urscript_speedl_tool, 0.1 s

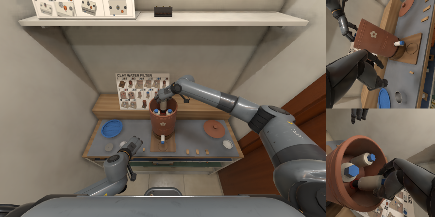R 1 523 509, -9 90 43, -98 -1 -19, 39, tips 17 18 123, 26 73 125, 6 73 124, -14 43 56. L -165 622 238, -30 89 34, -58 11 -81, 20, tips 17 -21 124, 26 -72 125, 6 -44 74, -13 -40 66. Base. Head 0 50. Camera 875, 0 77 64, 100 0 0

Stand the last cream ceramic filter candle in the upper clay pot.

speedl(in_tool([0.009, -0.001, 0.017, 0.00, 0.00, 0.00]), a=5) # right
rq_move(190) # right
set_thumb([0.000, 0.000, 0.000]) # right
set_index([0.000, 0.000, 0.000]) # right
set_middle([0.000, 0.000, 0.000]) # right
set_ring([0.000, 0.000, 0.000]) # right
speedl(in_tool([0.000, 0.000, 0.000, 0.00, 0.00, 0.00]), a=5) # left
rq_move(201) # left
set_thumb([0.000, 0.000, 0.000]) # left
set_index([0.000, 0.000, 0.000]) # left
set_middle([0.000, 0.000, 0.000]) # left
set_ring([0.000, 0.000, 0.000]) # left
set_base([0.000, 0.000, 0.00])
set_head([0.00, 0.00])
